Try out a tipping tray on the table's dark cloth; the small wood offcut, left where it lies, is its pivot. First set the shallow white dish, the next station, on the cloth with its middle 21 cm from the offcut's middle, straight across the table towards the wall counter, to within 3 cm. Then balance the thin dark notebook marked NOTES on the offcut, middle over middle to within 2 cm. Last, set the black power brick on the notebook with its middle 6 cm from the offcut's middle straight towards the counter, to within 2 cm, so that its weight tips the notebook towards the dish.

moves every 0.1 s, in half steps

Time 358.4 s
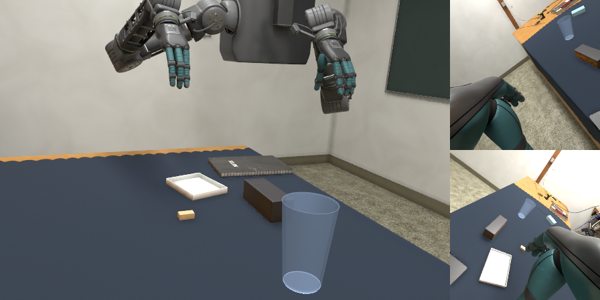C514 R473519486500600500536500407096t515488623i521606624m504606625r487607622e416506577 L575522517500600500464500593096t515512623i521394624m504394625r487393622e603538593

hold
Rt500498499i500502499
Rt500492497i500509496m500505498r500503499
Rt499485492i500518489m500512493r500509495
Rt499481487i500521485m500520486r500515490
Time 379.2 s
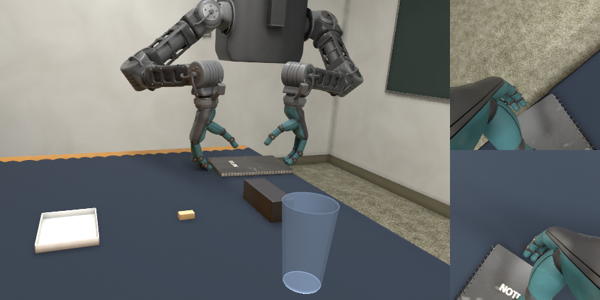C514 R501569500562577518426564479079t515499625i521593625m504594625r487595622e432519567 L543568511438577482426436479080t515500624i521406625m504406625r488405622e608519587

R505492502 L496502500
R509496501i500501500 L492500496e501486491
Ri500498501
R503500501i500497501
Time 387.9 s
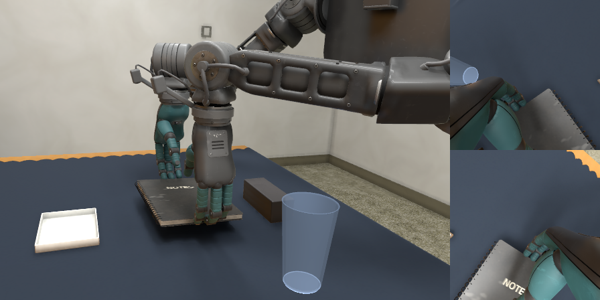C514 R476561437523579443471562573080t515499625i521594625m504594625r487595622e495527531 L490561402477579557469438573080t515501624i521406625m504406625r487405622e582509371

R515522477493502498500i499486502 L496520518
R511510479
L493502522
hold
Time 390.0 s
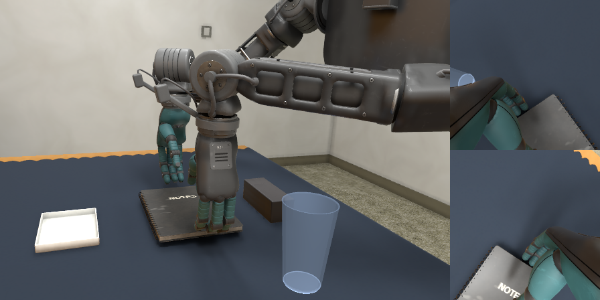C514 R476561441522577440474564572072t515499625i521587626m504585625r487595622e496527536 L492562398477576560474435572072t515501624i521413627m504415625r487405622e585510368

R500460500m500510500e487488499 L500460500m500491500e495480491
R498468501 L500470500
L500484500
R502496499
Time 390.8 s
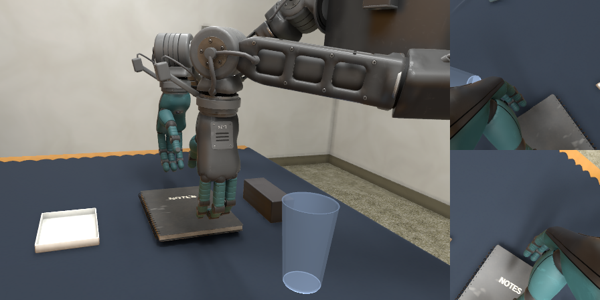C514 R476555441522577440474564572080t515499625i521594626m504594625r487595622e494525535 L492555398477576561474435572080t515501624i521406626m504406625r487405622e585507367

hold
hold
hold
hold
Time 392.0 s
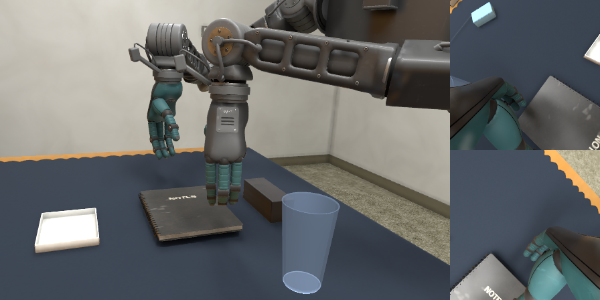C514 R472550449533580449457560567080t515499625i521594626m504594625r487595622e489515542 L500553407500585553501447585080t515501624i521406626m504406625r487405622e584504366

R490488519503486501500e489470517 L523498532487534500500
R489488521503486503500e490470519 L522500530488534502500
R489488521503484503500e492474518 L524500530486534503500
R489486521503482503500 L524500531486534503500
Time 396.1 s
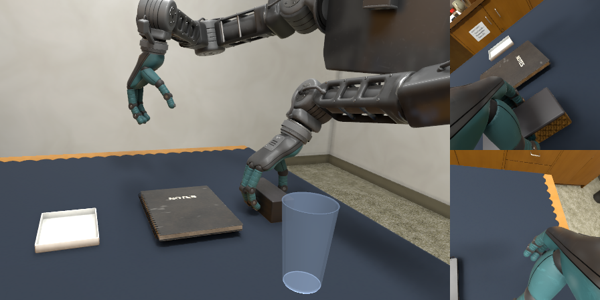C514 R461536473545588482419548533080t515499625i521594626m504594625r487595622e488491561 L525574436508600503593492535050t515485624i521419626m504421625r488419622e588505363

Lt500503500i500512500m500499500r500512500
Lt500490499i500504499m500501499r500502499
Lt501477496i500507498m500503499r500501499
L501498502t501465492i500510497m500508498r500498499
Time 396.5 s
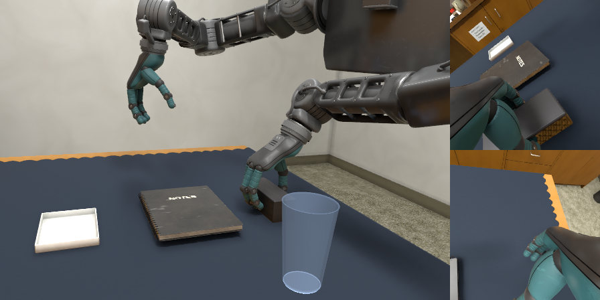C514 R461536473545588482419548533080t515499625i521594626m504594625r487595622e488491561 L525574436508600503593492535046t516485625i521425626m504424625r487425622e588505363

L500490500t501470493i500513497r501503499
L498478501t501470492i500518496m501511497
L497466499
L499458498t500471492
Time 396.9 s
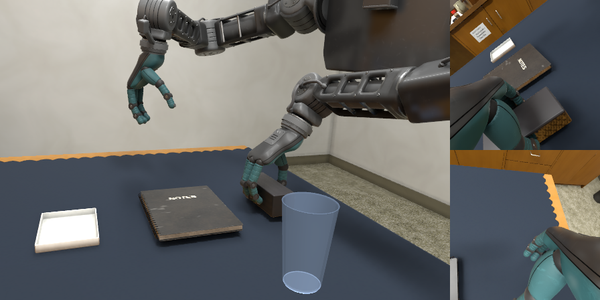C514 R461536473545588482419548533080t515499625i521594626m504594625r487595622e488491561 L525570436507600503593492535044t516483624i521424626m504423625r488424622e587504363

L500462500
L500472500
L500484500
hold
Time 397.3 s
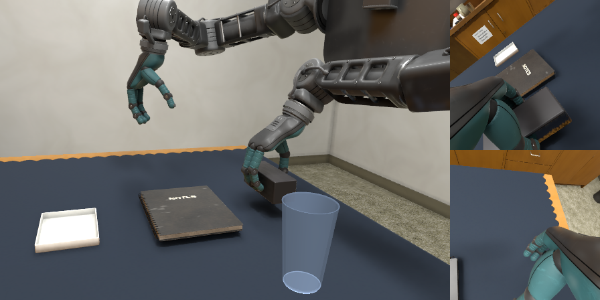C514 R461536473545588482419548533080t515499625i521594626m504594625r487595622e488491561 L525564436508600503593492535044t516483624i521424625m504424625r488424622e587502362

hold
hold
L490488497e493486498
L476476492499500498500
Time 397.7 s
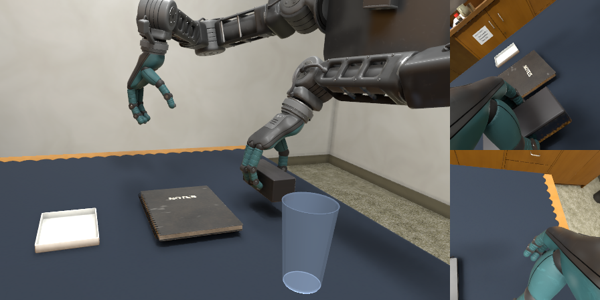C514 R461536473545588482419548533080t515499625i521594626m504594625r487595622e488491561 L525563435508600503593492535044t516483624i521424625m504424625r488424622e587501362

L455474483500500496500
L438480476502500495500
L423488471504500494500
L415494467504500492500e475484514
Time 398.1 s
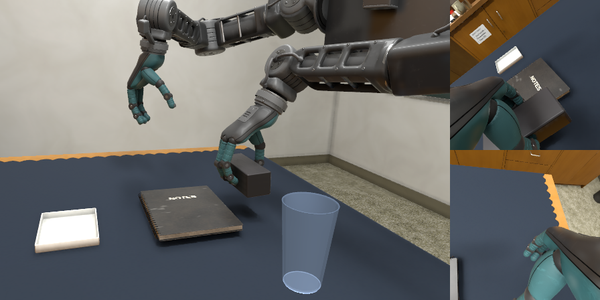C514 R461536473545588482419548533080t515499625i521594626m504594625r487595622e488491561 L512559431512599504593488535044t516483624i521424625m504424625r488424622e583498363

L410496465504500492500e469482520
L408496466502500495500e467486525
L410498465502500495500e466492530
L413500466502500493500e463492537
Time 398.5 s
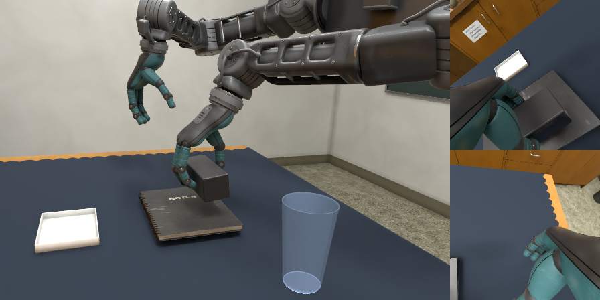C514 R461536473544588482419548533080t515499625i521594626m504594625r487595622e487491561 L493559423518598506592481535044t516483624i521424625m504424625r488424622e576495369

L415498467502500495500e462494542
L419500471502500495500e462492546
L433508474502500495500
L447514479501500497500
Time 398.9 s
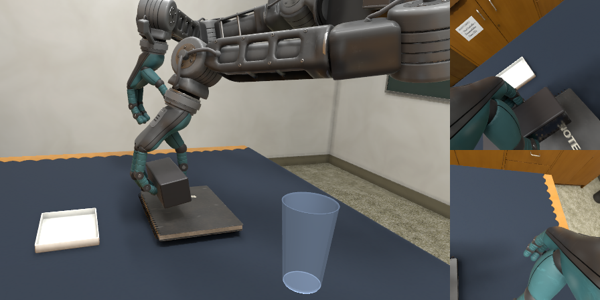C514 R461536473544588482419548533080t515499625i521594626m504594625r487595622e488491561 L474560416523597509591475534044t516483624i521424625m504424625r488424622e568494379

L467522487
L482522492500500500500
L492520496
L497518499
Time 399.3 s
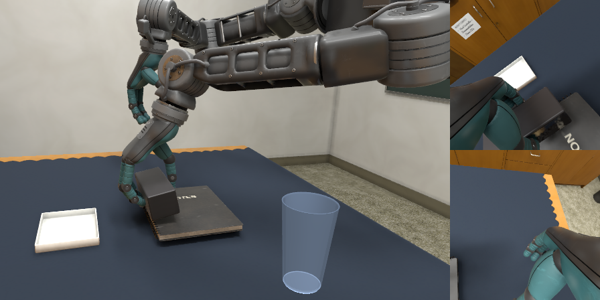C514 R461536473545588482419548533080t515499625i521594626m504594625r487595622e488491561 L471565415524597509590475534044t516483624i521424625m504424625r488424622e565495384

L498516501
L500514500
L500512500
L500512500
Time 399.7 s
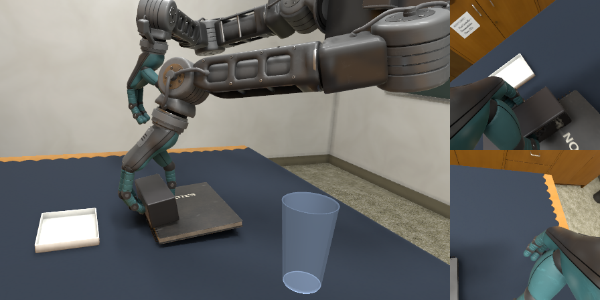C514 R461536473545588482419548533080t515499625i521594626m504594625r487595622e488491561 L471568415523597509591475534044t516483624i521424625m504424625r488424622e565497385

L500510500
L500508500
L500504500
hold
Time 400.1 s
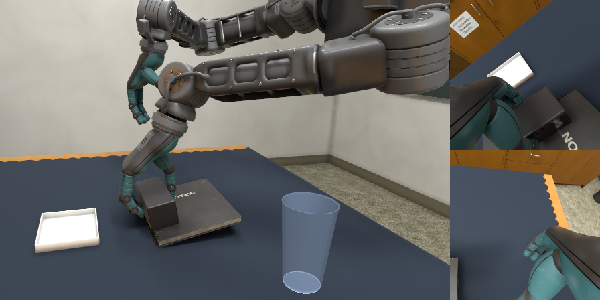C514 R461536473545588482419548533080t515499625i521594626m504594625r487595622e488491561 L470570415523597509591475534044t516483624i521424625m504424625r488424622e565498386

hold
Lt499478495i499513498m500508498r500503500
Lt500492499i500504499m500503499r500501500
L500500500t500501500i500499500m500499500r500499500
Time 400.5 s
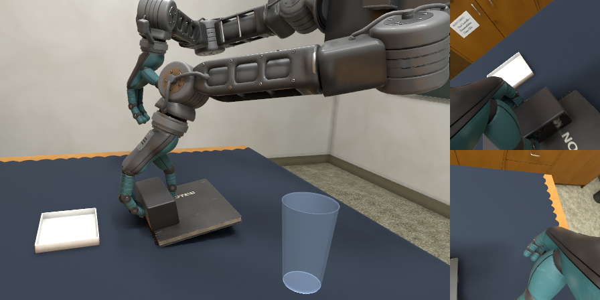C514 R461536473545588482419548533080t515499625i521594626m504594625r487595622e488491561 L470570415523597509591475534046t516484624i521423625m504423625r488424622e565498386

Lt500503500i500497500m500497500r500497500
Lt500504500i500495500m500495500r500495500
L500496500t500516499i500483499m500485500r500484500
L497486499t500516500i500484500m500485500r500484500
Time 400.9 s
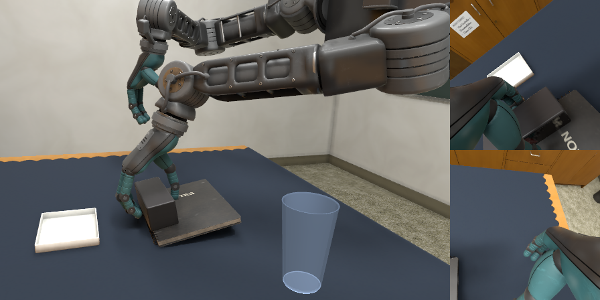C514 R461536473545588482419548533080t515499625i521594626m504594625r487595622e488491561 L470569415523597509591475534068t516495624i521411625m504412625r488412622e565498386

L497474497t499511500i500490500
L494458496t499503500
L490444497e493468492
L489428498t500499500
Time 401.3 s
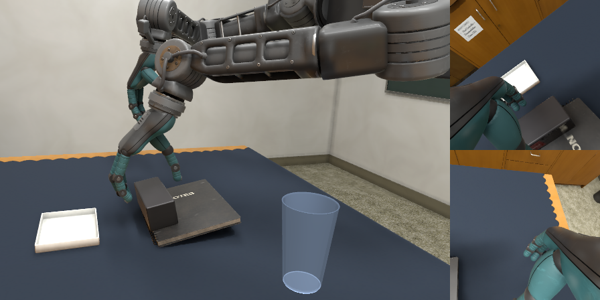C514 R461536473545588482419548533080t515499625i521594626m504594625r487595622e488491561 L469559414523597509591475535081t515501624i521406625m504406625r488405622e564493384

L486420497
L487426494
L490438497
L493454498
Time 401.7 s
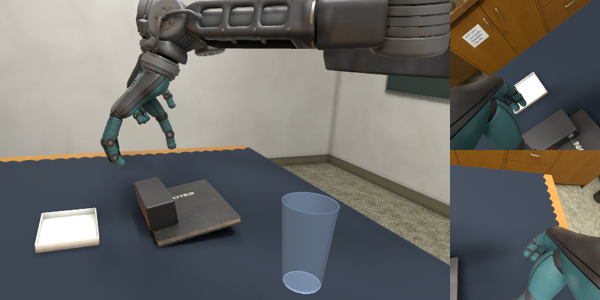C514 R461536473545588482419548533080t515499625i521594626m504594625r487595622e488491561 L466544413523597509591475534080t515501624i521406625m504406625r488405622e563486383

L495468498
L497482497
hold
hold
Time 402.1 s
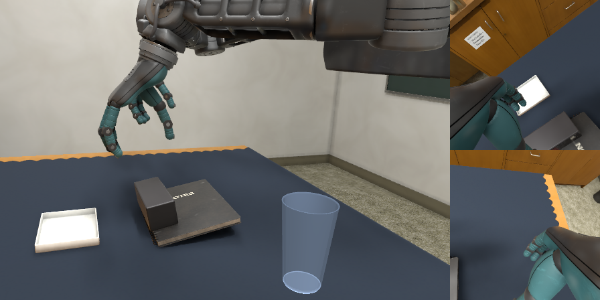C514 R461536473545588482419548533080t515499625i521594626m504594625r487595622e488491561 L466540413523597509591475534080t515501624i521406625m504406625r488405622e562484384

hold
hold
hold
hold
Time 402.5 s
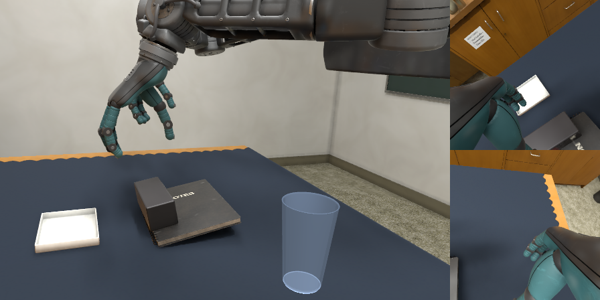C514 R461536473545588482419548533080t515499625i521594626m504594625r487595622e488491561 L466540413523597509590475534080t515501624i521406625m504406625r488405622e562484384

hold
hold
hold
hold
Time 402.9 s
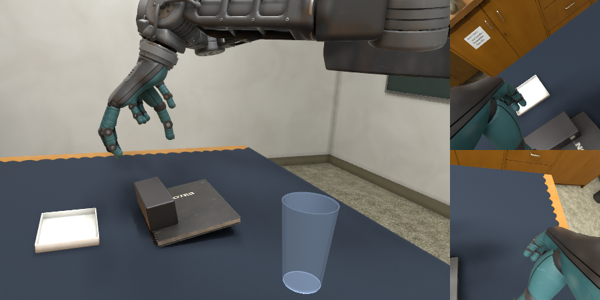C514 R461536473545588482419548533080t515499625i521594626m504594625r487595622e488491561 L466540413523597509590475534080t515501624i521406625m504406625r488405622e562484384

done
